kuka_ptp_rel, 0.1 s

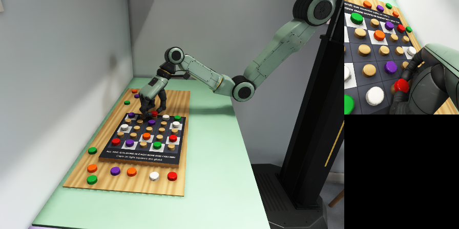R joints -1 30 93 20 -91 -28, 713 101 43, 0 0 -100, 81 58 0, 13, tips 22 33 129, 24 78 131, 8 53 80, -13 50 71. Torso joints 539. Base. Camera 673 979 527, -4 -87 -48, -100 4 1

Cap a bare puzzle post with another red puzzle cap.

PTP_REL {A1 0.01, A2 -0.16, A3 -0.31, A4 0.00, A5 0.44, A6 -0.16}
GRIP(0.0)
